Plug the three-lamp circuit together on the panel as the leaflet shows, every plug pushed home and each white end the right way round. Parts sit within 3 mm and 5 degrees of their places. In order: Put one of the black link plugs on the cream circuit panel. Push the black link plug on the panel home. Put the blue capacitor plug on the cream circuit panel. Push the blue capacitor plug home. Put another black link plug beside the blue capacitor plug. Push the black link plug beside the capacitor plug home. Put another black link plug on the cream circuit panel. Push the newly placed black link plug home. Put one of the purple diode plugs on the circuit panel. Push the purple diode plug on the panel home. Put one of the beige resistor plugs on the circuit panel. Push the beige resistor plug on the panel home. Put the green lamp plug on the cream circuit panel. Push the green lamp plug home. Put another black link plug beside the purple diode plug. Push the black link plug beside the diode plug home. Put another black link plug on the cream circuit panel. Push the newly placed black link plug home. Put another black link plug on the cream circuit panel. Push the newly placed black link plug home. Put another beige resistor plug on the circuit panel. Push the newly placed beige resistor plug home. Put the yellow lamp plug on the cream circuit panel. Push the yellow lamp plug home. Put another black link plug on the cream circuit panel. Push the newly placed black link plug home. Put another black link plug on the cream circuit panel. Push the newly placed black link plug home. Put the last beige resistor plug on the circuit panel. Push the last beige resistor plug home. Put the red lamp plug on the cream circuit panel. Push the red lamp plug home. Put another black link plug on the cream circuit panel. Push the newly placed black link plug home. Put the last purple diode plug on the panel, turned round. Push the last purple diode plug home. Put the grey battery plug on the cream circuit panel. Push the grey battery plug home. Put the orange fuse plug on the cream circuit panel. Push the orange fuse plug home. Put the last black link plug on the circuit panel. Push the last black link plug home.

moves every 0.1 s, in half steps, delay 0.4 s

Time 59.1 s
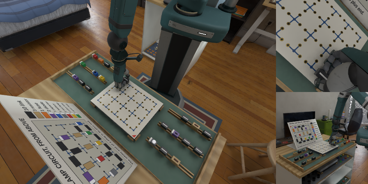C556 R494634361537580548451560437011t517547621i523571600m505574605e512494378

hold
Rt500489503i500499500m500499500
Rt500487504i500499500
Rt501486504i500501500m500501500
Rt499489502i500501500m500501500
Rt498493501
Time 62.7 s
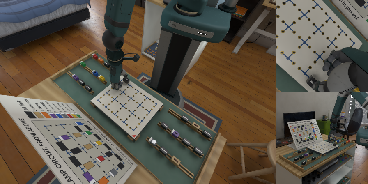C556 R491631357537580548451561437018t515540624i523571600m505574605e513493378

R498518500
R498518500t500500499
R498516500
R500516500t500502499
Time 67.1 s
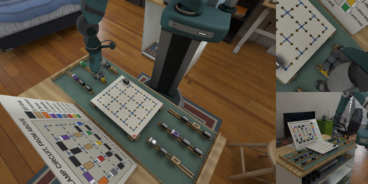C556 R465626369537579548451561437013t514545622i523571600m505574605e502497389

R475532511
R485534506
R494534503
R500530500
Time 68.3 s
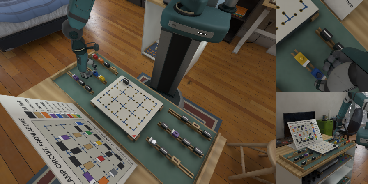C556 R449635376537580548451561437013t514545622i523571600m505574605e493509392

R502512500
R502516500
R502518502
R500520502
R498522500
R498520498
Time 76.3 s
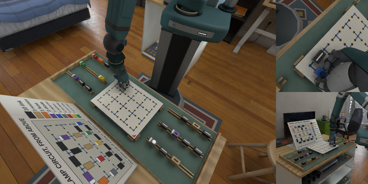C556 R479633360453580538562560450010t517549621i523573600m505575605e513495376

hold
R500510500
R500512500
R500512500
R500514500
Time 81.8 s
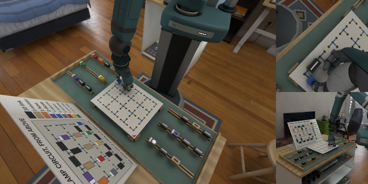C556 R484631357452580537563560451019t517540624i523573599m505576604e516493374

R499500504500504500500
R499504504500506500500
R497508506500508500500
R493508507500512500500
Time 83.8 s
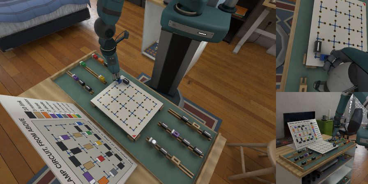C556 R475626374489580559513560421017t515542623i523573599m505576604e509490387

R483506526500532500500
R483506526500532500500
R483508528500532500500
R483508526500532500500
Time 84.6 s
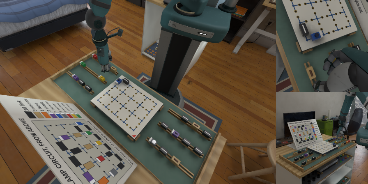C556 R469626385518580558476561424017t515542623i523573599m505576604e504491396

R490508517500520500500
R492510515500516500500
R495514511500512500500
R495518507500508500500
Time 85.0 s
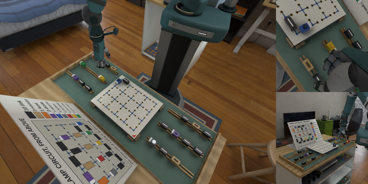C556 R466626391531580552459561432017t515542623i523573599m505576604e502492400

R497524504500506500500
R498530502
R500532500
R502534500
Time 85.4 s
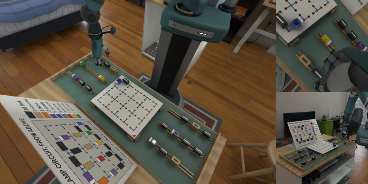C556 R465627393536579549453561436017t515542623i523573599m505576604e500493401

R502530500
R500524500
R500518500
R500514500
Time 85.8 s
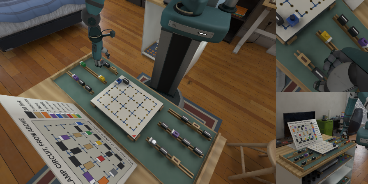C556 R465632393537579548452561437017t515542623i523573599m505576604e497497401

hold
hold
R500510500500502500500
R498510500
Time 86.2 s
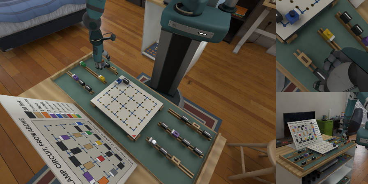C556 R465635393537579548452561437017t515542623i523573599m505576604e496499400

R498514500
R498518500
R500522500
R500524502
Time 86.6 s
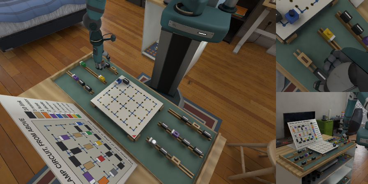C556 R465635393537579548451561437017t515542623i523573599m505576604e496499400

R500522502
R500518500
R500514500500502502500
R502512502
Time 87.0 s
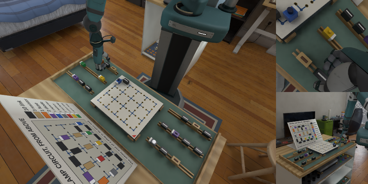C556 R464638394537579548452561437017t515542623i523573599m505576604e495501400

R502510504500500500500
hold
R500506500
hold
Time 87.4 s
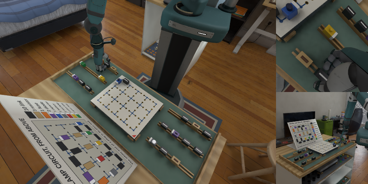C556 R465640394537580548451560437017t515542623i523573599m505576604e494502400

hold
hold
Rt502509497
Rt503510496
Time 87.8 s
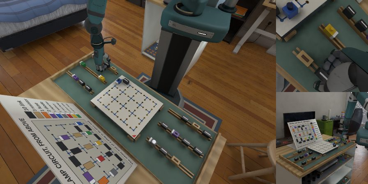C556 R465640394537580548451561437017t515542623i523573599m505576604e494502400

Rt503510496
Rt503509496
Rt503509495
hold
Rt503508496m500499500
hold
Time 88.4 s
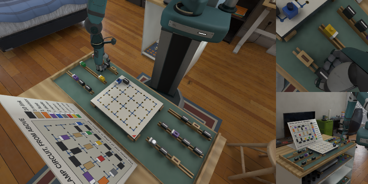C556 R465640394537580548451561437011t517548621i523573599m505576604e494502400

hold
hold
hold
R500506500
R500502500
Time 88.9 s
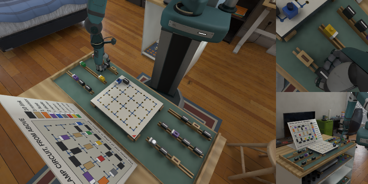C556 R465640394537580548451561437011t517549620i523574599m505576604e494502400

R500496500
R500492500
R500488500
R500484498
R503480494
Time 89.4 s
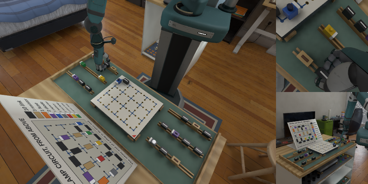C556 R465638394537580548451560437011t518549620i523574599m505576604e495501400

R507480489
R509478477
R516480464
R524482451
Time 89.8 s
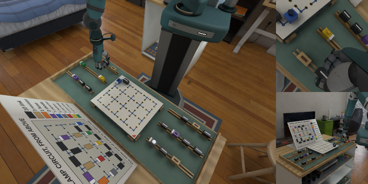C556 R465633393537580548451561437011t518549620i523574599m505576605e497497401

R529486442500498500500
R530490436
R532494434
R532500434
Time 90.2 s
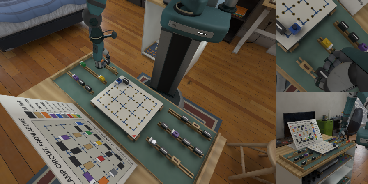C556 R469626384537580548451560437011t518549620i523574599m505576604e502493397

R534506433
R532508434
R530508436500498500500
R529508442
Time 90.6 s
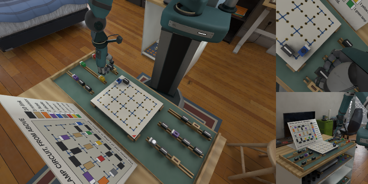C556 R475624371537580548451560437011t518549620i523574599m505576605e508490389

R526510448
R517518462
R511526474
R506530485
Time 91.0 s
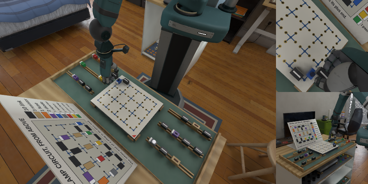C556 R482624357536580549452561436011t518549620i523574599m505576604e512491381

R501534494
R500532498
R500528500
R500520500
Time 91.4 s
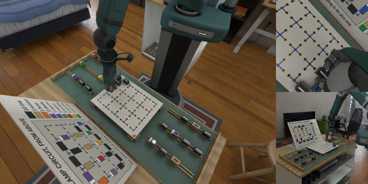C556 R485627351536580549452561436011t518549620i523574599m505576604e513494377

R500514500
hold
hold
hold
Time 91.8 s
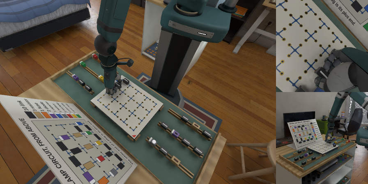C556 R485632350536580549452561436011t518549620i523574599m505576604e511497375

R500508502500498500500
R500508502500496500500
R500510502
R500512500500498500500
R498514500
R498514500
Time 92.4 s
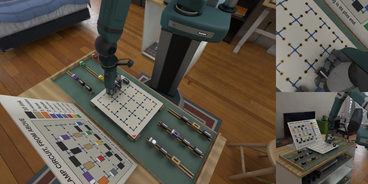C556 R485632351535580549453560436011t518549620i523574599m505576604e511497375

R500514500
R500514500
R500514500
R500514502
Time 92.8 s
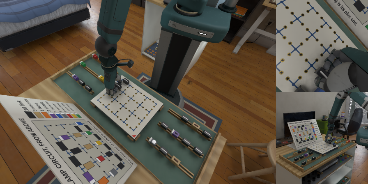C556 R485633351535580549454561435011t518549620i523574599m505576604e510498375

hold
R500512502
hold
hold
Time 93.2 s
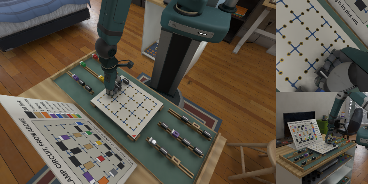C556 R485634351535580549454560435011t518549620i523574599m505576604e510499374

hold
Rt497490504i500499500
Ri500499500
Rt496490503i500501500
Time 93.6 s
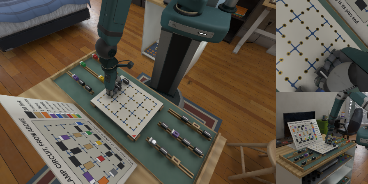C556 R485635351535580549454560435011t518549620i523574599m505576604e510499374

Rt498493502i500501500m500501500
Rt500498500
Rt501501500
hold
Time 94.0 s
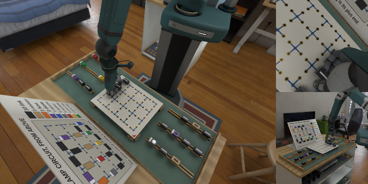C556 R485635351535580549454560435019t515541624i523573599m505575604e510499374

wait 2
R500506500
R500502498
R500496498
R500492498
R497490494
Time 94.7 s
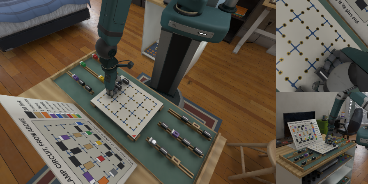C556 R485634351535580549454560435020t516540624i523574599m505576604e510499374

R495492489
R490498483
R485504480
R488508481
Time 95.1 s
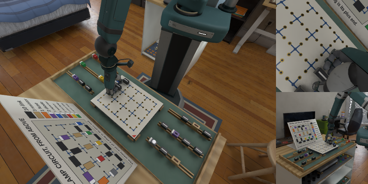C556 R485631350535580549454560435020t516540624i523574599m505576604e511497375

R492510487
hold
R500510498
R500514500
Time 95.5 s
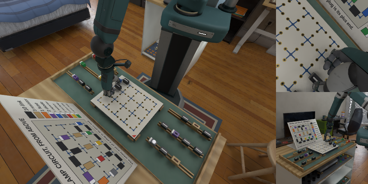C556 R482630346535580549454561435020t516540624i523574599m505576604e511498374

R500516500
R500518502
R500518502
R500518502t500501499
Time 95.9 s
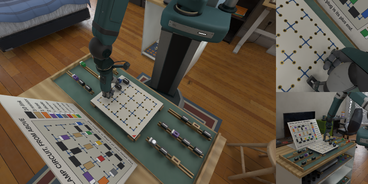C556 R482631346535580549454561435020t516540624i523574599m505576604e511499373

R500520502t499501499
R500520502t499502499
R502522502t499506498
Rt500507498
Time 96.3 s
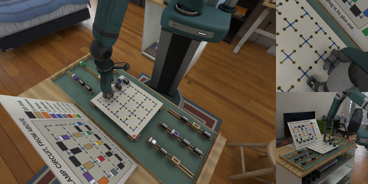C556 R482633346535580549454560435022t515538624i523574599m505576604e510501373

Rt501505499
R500516502t502504499
Rt503503499
R502514502
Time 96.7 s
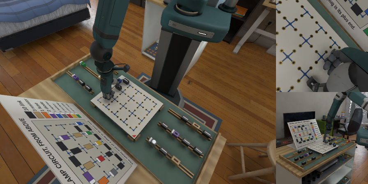C556 R482634346535580549454561435023t514537624i523574599m505576604e509502372

hold
hold
Rt502503500
R500514502
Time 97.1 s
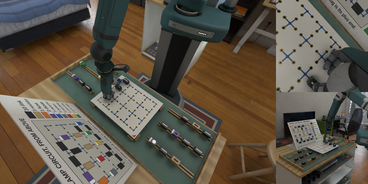C556 R482635346535580549454561435023t516538624i523574599m505576604e509502372

R500516502
R502516502t501503499
Rt500504499
Rt499502499
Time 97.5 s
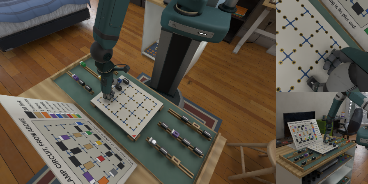C556 R482635346535580549454560435023t516537624i523574599m505576604e509502372

hold
Rt499503499
hold
Rt499503500
R502512502t499502500
R500506502
R500500502
R500492500
R500484500
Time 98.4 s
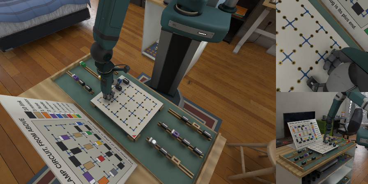C556 R482634345535580549454561435023t515537624i523574599m505576604e509502372

R496480500
R490480501
R472486503
R454492506
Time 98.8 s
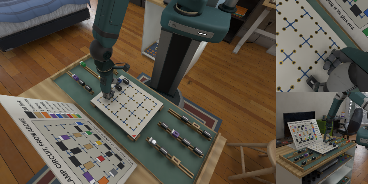C556 R482631346535580549454560435022t515538624i523574599m505576604e510499373

R441500509
R433504510500502500500
R429506511
R429508509
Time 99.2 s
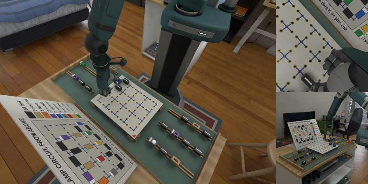C556 R476626346535580549454560435022t515538624i523574599m505576604e510498376

R430514507
R432518506500502500500
R444526505t501500500
R458532505
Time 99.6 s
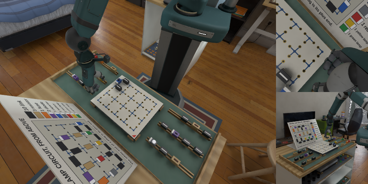C556 R461626349536580549453561436022t515538624i523574599m505576604e503504378

R476534505
R490532503
R496530500
R498526500
